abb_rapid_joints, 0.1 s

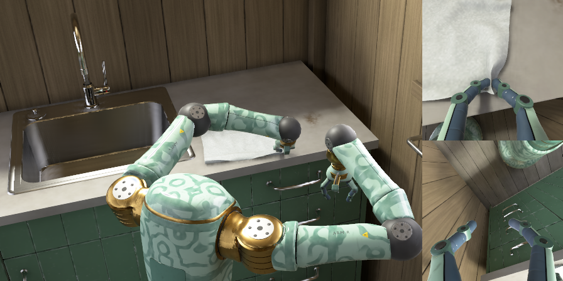R joints 108 72 -70 125 106 -108 -49, 323 -234 992, 10 3 -99, -26 96 0, 36, tips 0 -24 97, 0 23 97. L joints 119 1 -120 70 -100 76 12, 558 16 923, 55 34 -77, 53 -85 0, 0, tips 0 4 98, 0 -7 98. Torso joints 271. Camera -764 -604 1856, 71 47 -52, 51 -86 -7
T_ROB_R: MoveAbsJ [107.7,71.9,-69.7,125.2,106.4,-107.6,-48.7], vmax, fine, tool0;
T_ROB_R: g_MoveTo 35.9;
T_ROB_R: Set_thumb [0.0,-23.7,96.7];
T_ROB_R: Set_index [0.0,23.1,96.6];
T_ROB_L: MoveAbsJ [119.0,1.4,-120.1,69.9,-100.2,76.1,11.8], vmax, fine, tool0;
T_ROB_L: g_MoveTo 0.3;
T_ROB_L: Set_thumb [0.0,4.4,97.7];
T_ROB_L: Set_index [0.0,-6.8,97.9];
Set_torso [271.2];

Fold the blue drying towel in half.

T_ROB_R: MoveAbsJ [107.8,72.0,-69.6,125.4,106.5,-107.6,-48.7], vmax, fine, tool0;
T_ROB_R: g_MoveTo 36.2;
T_ROB_R: Set_thumb [0.0,-23.2,96.1];
T_ROB_R: Set_index [0.0,23.4,96.1];
T_ROB_L: MoveAbsJ [121.2,2.7,-119.1,71.5,-99.1,77.3,10.9], vmax, fine, tool0;
T_ROB_L: g_MoveTo 0.0;
T_ROB_L: Set_thumb [0.0,-9.6,90.7];
T_ROB_L: Set_index [0.0,12.2,87.9];
